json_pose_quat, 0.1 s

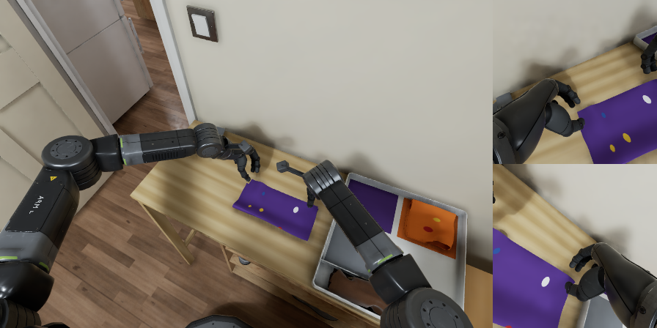R 599 -85 889, -19 0 -98, 98 -1 -19, 29, tips 15 25 124, 24 69 125, 6 69 125, -10 40 66, -21 39 60. L 596 122 894, -17 -35 -92, -98 2 17, 29, tips 15 -25 124, 23 -69 125, 7 -69 125, -10 -40 66, -21 -39 60. Base. Camera 182 -123 1613, 50 31 -81, 47 -88 -5
{"right": {"position": [0.599, -0.085, 0.889], "rotation": [0.066, -0.706, -0.702, 0.066], "gripper": 0.029, "thumb": [0.015, 0.025, 0.124], "index": [0.024, 0.069, 0.125], "middle": [0.006, 0.069, 0.125], "ring": [-0.010, 0.040, 0.066], "little": [-0.021, 0.039, 0.060]}, "left": {"position": [0.596, 0.122, 0.894], "rotation": [0.190, 0.698, -0.687, 0.065], "gripper": 0.029, "thumb": [0.015, -0.025, 0.124], "index": [0.023, -0.069, 0.125], "middle": [0.007, -0.069, 0.125], "ring": [-0.010, -0.040, 0.066], "little": [-0.021, -0.039, 0.060]}, "base": [0.000, 0.000, 0.000]}

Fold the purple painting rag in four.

{"right": {"position": [0.603, -0.087, 0.905], "rotation": [0.052, -0.701, -0.709, 0.050], "gripper": 0.030, "ring": [-0.010, 0.040, 0.065], "little": [-0.021, 0.039, 0.059]}, "left": {"position": [0.602, 0.132, 0.914], "rotation": [0.170, 0.697, -0.692, 0.081], "thumb": [0.015, -0.024, 0.125], "index": [0.024, -0.069, 0.125], "middle": [0.007, -0.069, 0.126], "ring": [-0.010, -0.040, 0.065], "little": [-0.021, -0.039, 0.059]}}
